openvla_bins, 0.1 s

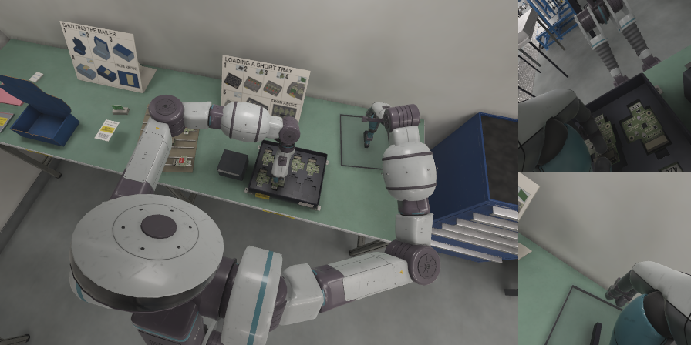R 457 -187 1034, 1 41 91, 25 -89 39, 119, tips 21 -14 152, 30 130 154, 6 130 155. L 91 -1 1141, 7 23 97, 15 -96 22, 0, tips 24 -43 133, 28 -71 136, 9 -55 81. Base. Camera 1112, -1 -41 -91

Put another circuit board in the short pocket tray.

128 128 128 128 128 128 255 128 128 128 128 128 128 128 128 128 128 130 131 128 128 128 0 128 128 128 128 128 128 128 128 128 128 128 128
